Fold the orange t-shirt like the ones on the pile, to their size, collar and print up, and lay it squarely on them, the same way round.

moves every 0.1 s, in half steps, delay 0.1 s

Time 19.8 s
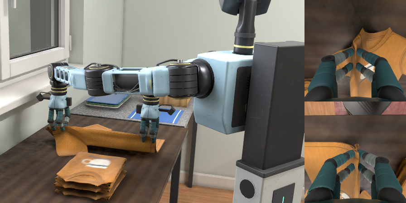C514 R505629621500600500480500402000t518493631i519510631m481510632r481493631e567563665 L417629639502600500520500598002t519509631i519491631m481489628r481507628e464567579

L504498498
hold
R503498500 L504496498
R504494501503500500500 L504492501502500501500
R505488504 L505486504504500501500
R506480508506500500500 L505478507507500501500
R507474511508500499500 L506472508510500498500
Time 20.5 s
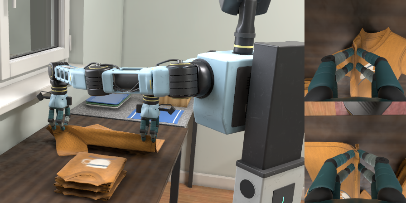C514 R505628621501600501480501402000t518493631i519510631m481510632r481493631e566562665 L417628640501600501520499598002t519509631i519491631m481489628r481507628e464567578

R507466514511498499500 L507466511511500496500
R507462516513498498500 L505462510513498498500
R506456521514498496500 L507458511513498498500
R507452522517498496500 L507454514515498497500
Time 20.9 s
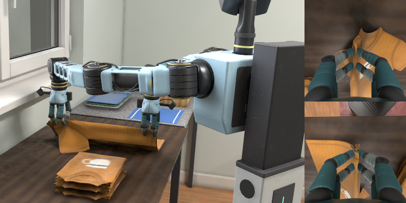C514 R505623624501600507481507402000t518493631i519510631m481510632r481493631e566559665 L417623642503600507520493598002t519509631i519491630m481489628r481507628e463565576

R508448525518496497500 L507448514518496497500
R511444528518496497500 L507442514520496496500
R511444530520494496500 L510438513520494496500
R511442533520494496500 L512436513520494496500
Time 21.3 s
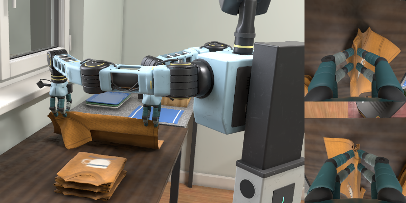C514 R506614628503599516483517403000t518493631i519510631m481510632r481493631e566553664 L418615644504599517518483597002t519509631i519491630m481489628r481507628e461563572

R513444534521492497500 L512438510521492497500
R513444534521492497500 L512440508520492498500
R513444534520492498500 L512444505518492497500r500475484
R513446534518492497500 L512444505518492497500
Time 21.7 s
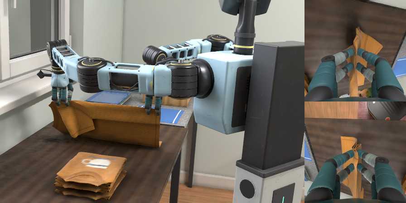C514 R508604635503596528487528405000t518493631i519510631m481510632r481493631e568546664 L419604647505596529513471595002t519509631i519491630m481489628r481507628e459561567

R514448536518492497500e514456499 L512446505518490497500
R514450536517490499500e517446496 L512448505517490499500
R516450537517488499500 L513448503517488499500
R516450540517486499500 L516448500517488499500
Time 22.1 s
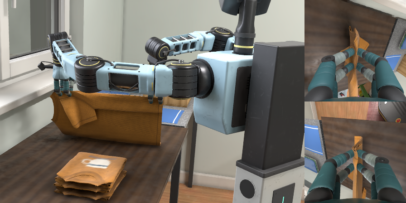C514 R509595641503592538493538408000t518493631i519509631m481509631r481493631e570538665 L421595648504592539507461592002t518509631i519491630m481490628r481507628e458560562

R515448547517486499500e530450502 L518450497517486499500
R515448550517484499500r500534476e534448503 L518452494516484500500
R515448553516482500500 L516452493514480499500
R515450553516480500500 L516452490514480499500
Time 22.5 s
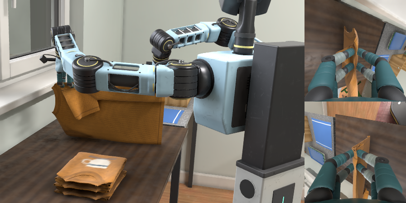C514 R511586649500588547501547412000t518493631i519509631m481509631r481492632e575529665 L423586648500588548499452588002t518509631i519492630m481490628r481507629e457559556

R516454556514478502500 L518452489516478500500
R514456557514478502500 L517454486514478502500
R514456554514478502500 L521454484513478503500
R514456551514476502500 L526456482511478502500
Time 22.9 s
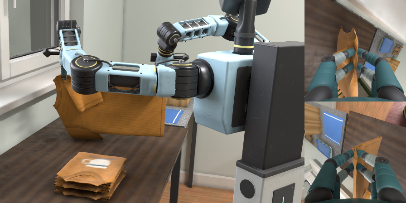C514 R513578659492584554512555417000t519493631i519509631m481509631r481492632e583525669 L425578646493583555488445583001t518509631i519492630m481490628r481507629e457558549

R512458550511476502500 L528460479511476502500
R511462549511476502500 L531462476510474501500
R508466546509476502500 L529466472509474502500
R508472543509474502500 L530468468507476501500
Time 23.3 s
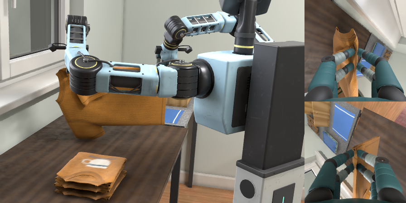C514 R515571668483580558522560423000t519493631i519509631m481509631r481492632e592522673 L429571643483579559478439576001t518509631i519492630m481490628r481507628e458557542

R507474541507474504500 L534472463506476502500
R507476538507474504500 L537476460504474501500
R507478535506474502500 L544478458504474501500
R508480533505474504500e544518525 L548478457504474501500
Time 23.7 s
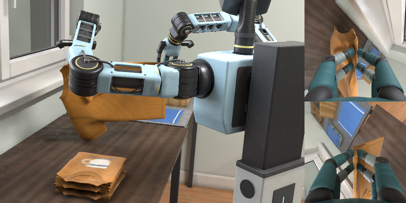C514 R515566676473577558533564431000t519493631i519509631m481509631r481492632e600523677 L435566637473576559468435569001t518509631i519492630m481490628r481507628e459556536

R510480532503472503500 L552480455503472503500
R512482529503472503500 L556484456502470501500
R512484526503470503500 L559486459502470501500
R510484525503472503500 L559484459502472501500
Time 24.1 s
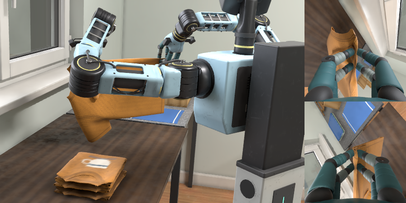C514 R516563681462575554543566438000t519493631i519509631m481509631r481492632e608525680 L443563630462574555458433561001t518509631i519492630m481490628r481507628e460555530

R509486521503474503500 L558486460500474500500
R507488519503476503500 L554488462500476500500
R504492514502478501500 L550492464498478499500
R504494511502480501500 L546494465497480500500
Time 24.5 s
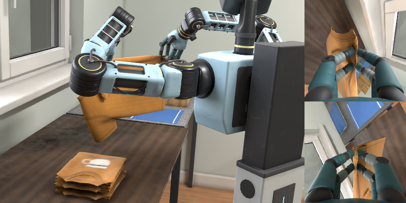C514 R517560685453574548551567447000t519493631i519509631m481509631r481492632e615528683 L452560623453573550449432552001t517509631i519492630m481490628r481507628e461554529

R502496507502482501500 L543496468497482500500
R503496505502486501500 L539496473499484502500
R502496504500488500500 L533496480500488500500
R502498501500492500500 L524496484498490499500e499486507
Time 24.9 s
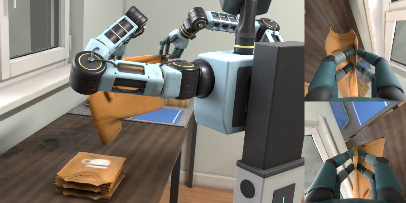C514 R517560686447573543557568453000t519493631i519509631m481509631r481492632e618530684 L459560617448573544444432546001t517509631i519492630m481490628r481507628e460552530

R502498501500494500500 Le499490504
L508498494
hold
hold
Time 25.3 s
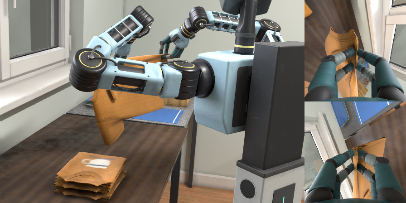C514 R516559687446573541559568456000t519493631i519509631m481509631r481492631e619531684 L462559615446573541441432544001t517509631i519492630m481490628r481507628e460551531

hold
L501498498
hold
hold
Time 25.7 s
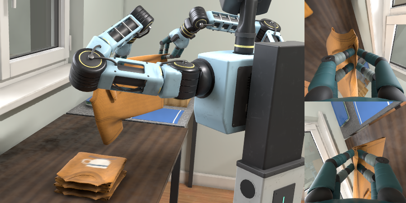C514 R516559687446573541559568456000t519493631i519509631m481509631r481492631e619531685 L462559615446574541441432544001t517509631i519492630m481490628r481507628e460551531

hold
hold
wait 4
R500504500 L499502502
R497508503 L496504505
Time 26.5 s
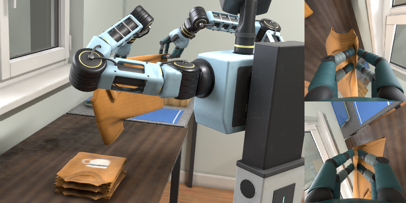C514 R516559687446573541559568456000t519493631i519509631m481509631r481492631e619531685 L462559615446574541441432545001t517509631i519492630m481490628r481507628e460551531

R492514509 L492510509
R488518514 L487514512
R484522518 L481520516
R477524520500500500500 L476524519
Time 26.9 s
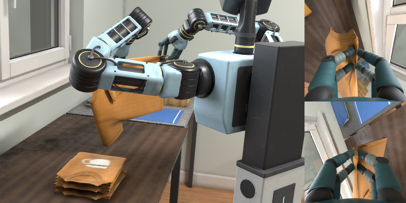C514 R515562688446574541559568456000t519493631i519509631m481509631r481492631e618532685 L461561617446574541441432545001t517509631i519492630m481490628r481507628e460551531

R472528521 L473528522
R468532522 L471530522500500500500
R468534525500500500500 L469534524
R468534525 L468536525
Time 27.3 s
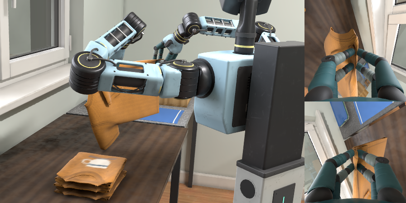C514 R510566692446574541559567455000t519493631i519509631m481509631r481492631e614534686 L456566620447574541441433545001t517509631i519492630m481490628r481507628e460553532

R469534524500500500500 L468536525500500500500
R468534522 L465534525
R468536525 L466534524
R467538527500500500500 L468536522
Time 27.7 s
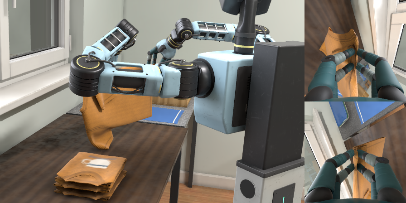C514 R504573696447574540559567455000t519493631i519509631m481509631r481493631e609537686 L450572625447574541441433545001t517509631i519492630m481490628r481507628e459555533

R468538528 L469538521500500500500
R468538525e467514495 L469536521
R471538525 L471534522
R472538523 L471536522
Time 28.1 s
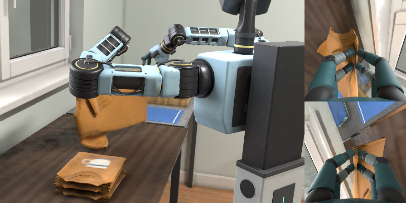C514 R498580701447575540559566455000t519493631i519509631m481509631r481493631e603540686 L444579629447575540441434545001t517509631i519492630m481490628r481507628e459557535

R472536523500500500500 L471536525501500498500
R471536525 L468536525
R469536526 L468538525
R471538528 L466538524500500500500
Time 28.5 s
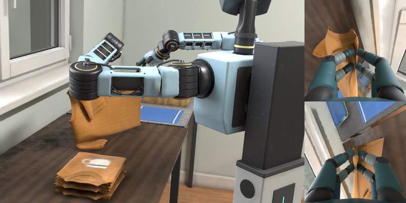C514 R492586705447575540560566454000t519493631i519509631m481509631r481493631e598543685 L438585634448575540440434545001t517509631i519492630m481490628r481507628e458560537

R471538528 L469540524
R469536526500500500500 L471538525
R468536525 L472538526e497506521
R469536524 L472538526
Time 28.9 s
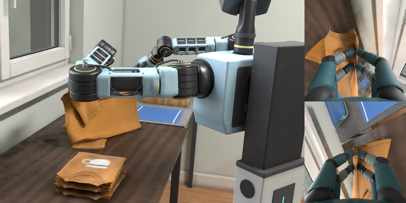C514 R486593710448575540560566454000t519493631i519509631m481509631r481493631e592547683 L432593638448576540440435546001t517509631i519492630m481490628r481507628e458562540

R475534520 L472534523500500500500
R479530519 L475530520
R481524516 L479524516
R483520514 L484520513
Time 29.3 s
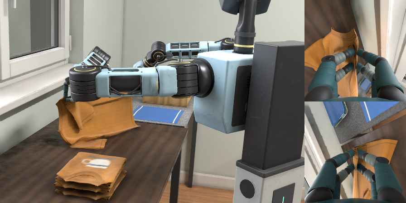C514 R481600714448576539560565454000t519493631i519509631m481509631r481493631e585551681 L427599643448576540440435546001t517509631i519492630m481490628r481507628e458563544

R487516510 L488516508
R489512507 L492512506
hold
hold
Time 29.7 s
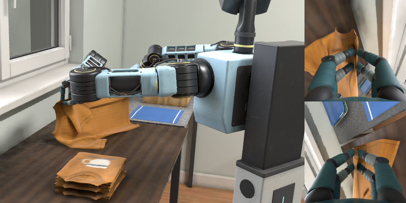C514 R477603716448576539560565454000t519493631i519509631m481509631r481493631e581554678 L423603645448576540440435546001t517509631i519492630m481490628r481507628e458564546

R503498500500500500500
hold
hold
hold
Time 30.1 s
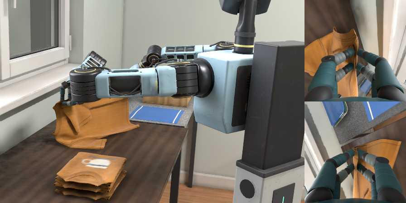C514 R477603717448576539560565454000t519493631i519509631m481509631r481493631e581555678 L423603645448576540440435546001t517509631i519492630m481490628r481507628e458564546

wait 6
R508504497 L504502498
R511508493 L508508497
R514514493 L511516493
R516518490 L515520492
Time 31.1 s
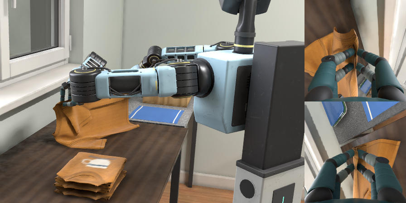C514 R478604716448576539560565454000t519493631i519509631m481509631r481493631e581555678 L424604645448576540440435546001t517509631i519492630m481490628r481507628e458565546

R519524487 L519524487
R520528486 L523528485
R523530483 L526530482
R524532481 L526530482
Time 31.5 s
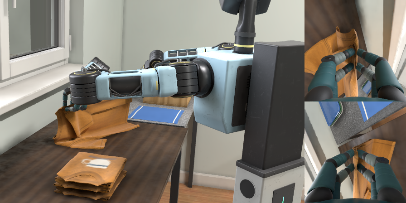C514 R480609714448576540560566454000t519493631i519509631m481509631r481493631e584556680 L427609643448576540440435546001t517509631i519492630m481490628r481507628e458566544

R525532480498500499500 L526530482498500499500
R527532481 L527530484
R528530479498498496500 L526528482
R528528479 L527528481500500497500
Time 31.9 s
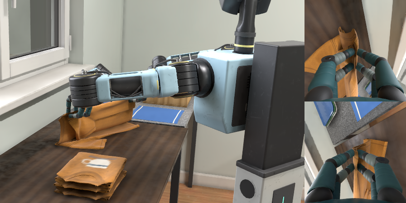C514 R484614711448576539560565454000t519493631i519509631m481509631r481493631e587557682 L431614640449576540440435546001t517509631i519492630m481490628r481507628e458567542

R529528478 L527528481498500496500
R528530477498500499500 L528528479
R528530479497500497500 L527528481497500497500
R525530480 L525528480
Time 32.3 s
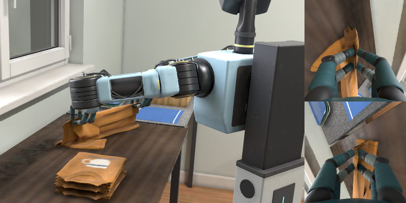C514 R489620707449577539561564454000t519493631i519509631m481509631r481493631e591558684 L435620636450577539439436547001t517509631i519492630m481490628r481507628e459568539

R526526482497500497500 L524528481
R527526481 L527530481498500496500
R528526479498500496500 L528528482
R530528481 L528528482498500496500
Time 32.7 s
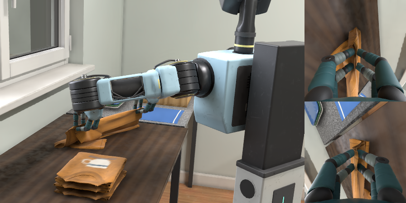C514 R493625704450578538562562453000t519493631i519509631m481509631r481493631e594560685 L439625633451578538438438547001t517509631i519492630m481490628r481507628e459569537

R528528482e515504505 L526526482
R528526482498500499500e512506505 L523526483497498497500
R525522487497500497500e510504503 L521522484e500502497
R520520488e506504502 L520518486
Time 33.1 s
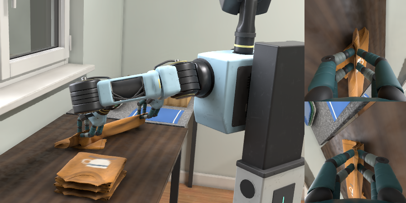C514 R497630701451579537563561452000t519493631i519509631m481509631r481493631e596561686 L443630630452580537437439548001t517509631i519492630m481490628r481507628e460570536

R515516492e504504501 L515512489498500499500
R511512493 L511512491
R508506497
L505502497
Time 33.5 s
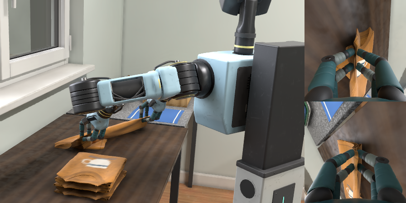C514 R499633699452580536563560452000t519493631i519509631m481509631r481493631e598561686 L446633628453580536436440548001t517509631i519492630m481490628r481507628e460571535

hold
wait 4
L501498498
L500500500
hold
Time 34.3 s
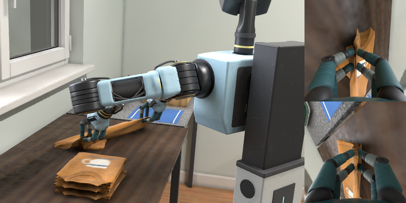C514 R500633699452580536564560452000t519493631i519509631m481509631r481493631e598562687 L446633628453580536436440549001t517509631i519492630m481490628r481507628e460571535

hold
L501498498
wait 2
R504504498 L505502497
R507508495 L507506495
R509514492 L511510491
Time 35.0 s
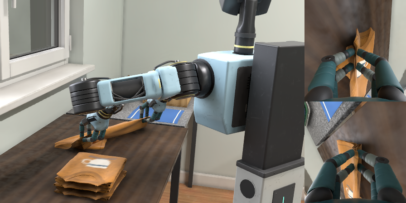C514 R500633699452580536564560452000t519493631i519509631m481509631r481493631e598562687 L446633628453580536436440549001t517509631i519492630m481490628r481507628e460571535

R512514492 L515514489502500501500
R513516490 L516516487
R516516490502500501500 L518516489502500501500
R516518487 L516516487502500501500
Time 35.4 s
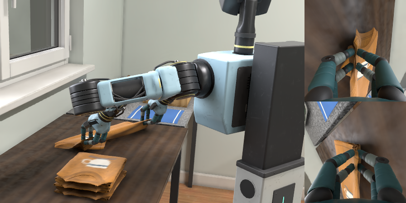C514 R501636698452580536564560452000t519493631i519509631m481509631r481493631e598563687 L448635627452580537436440548001t517509631i519492630m481490628r481507628e460571534

R516516487 L517514486
R516516487502498501500 L517514486502500501500
R519516487502498504500 L518512489
R520514488 L519512487503500503500
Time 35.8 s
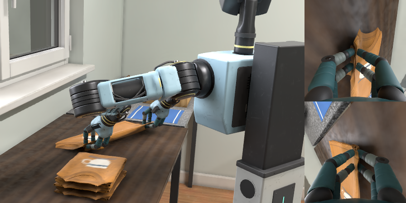C514 R503639696451579537563561452000t519493631i519509631m481509631r481493631e600565687 L450638625452579538437439548001t517509631i519492630m481490628r481507628e461572533

R522512487502500504500 L519512487
R520508488 L520512486502500504500
R520508488503500503500 L517510486
R515506492 L515508489
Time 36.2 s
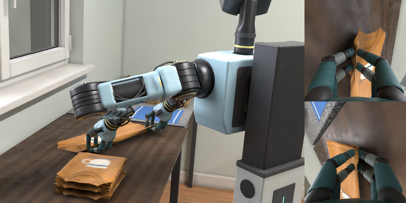C514 R507641694449578537562563453000t519493631i519509631m481509631r481493631e603567688 L453641622451578539438437547001t517509631i519492630m481490628r481507628e461573531

R512506495 L512504492502500501500
L510502495
L505500497
hold
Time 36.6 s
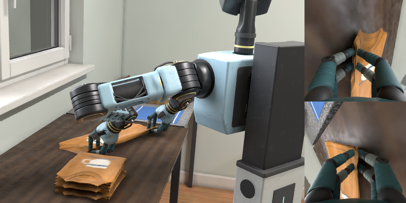C514 R509642693449577538562564454000t519493631i519509631m481509631r481493631e605568688 L455642621450577539439437547001t517509631i519492630m481490628r481507628e462574531

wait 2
R505496497t499520488i500471481m500470480r500529480 L501494498t501480489i500528483m500520489r500479487
R507492495t499504496i500488493m500488492r500511492 L504492498t501495496i500510494m500506497r500495496
R508490494t499485500i500511500m500511499r500487499 L505488497t501513500i500488500m500488502r500515502
R508488494t499478500i500520500m500520500r500479500 L510486495t501520500i500480501m500481503r500522503
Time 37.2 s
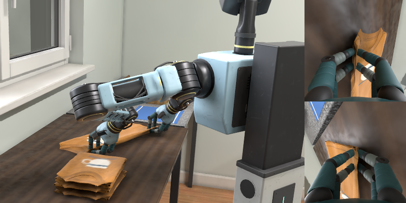C514 R509642693449577538562564454000t519493631i519509631m481509631r481492631e605567688 L455642621450577539439436547002t517509631i519491630m481490628r481507628e462573531

R508490494t500477501i500523501m500523501r500476501 L511486493t501521501i500476502m500479504r500524503
R511490493t500487501i500515501m500516501r500484501 L512490492t500512500i500484501m500487502r500515501
R518492489t500497500i500506500m500506500r500494500e506488502 L516490487t500504500i500494500m500495500r500506500
R524490484497500497500i500501500e510486503 L523488483497500497500t500499500
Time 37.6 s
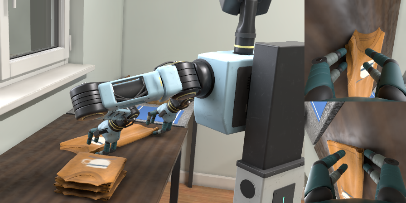C514 R510640692449577538562564454042t519470631i519528631m481529631r481472631e606567688 L457640620450577539439436547043t519530631i519471631m481471631r481529631e462573530

R529488478495500493500m500499500 L529484478495500493500i500501500r500499500
R532484475491500489500 L532482478491500489500
R531478476487500484500 L529476478487500484500
R528470479484500479500 L527470481484500481500
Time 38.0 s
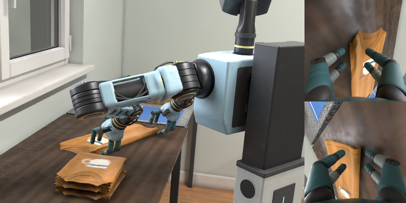C514 R515638688451579536563561452043t518471631i519529631m481529631r481470631e609564689 L461637617452580537437440548043t518529631i519471631m481471631r481530631e462571528

R521458484482500474500 L521458484481500476500
R516446490481500473500 L515450489480500475500
R507436498478500471500 L505442497478500471500
R499432502476500469500 L496436505476500469500
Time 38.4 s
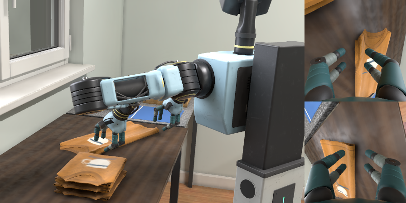C514 R519632685463588528571547447042t518471631i519529631m481529631r481471631e609558689 L465631613463588528430453554042t518529631i519471631m481471631r481529631e462568526

R490436505478500471500 L489438509478500471500e488482529
R488442505480500475500 L487442512481500473500e488484532
R488456505484500481500 L488456511486500480500e491490529
R492472503489500485500 L492470509489500485500e492494525
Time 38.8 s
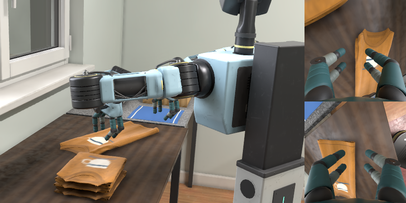C514 R518622686479596516577527442042t518471631i519529631m481529631r481471631e604552688 L464621614479596516423474558042t518529631i519471631m481471631r481529631e460565530

R497486503
L500492503
hold
hold
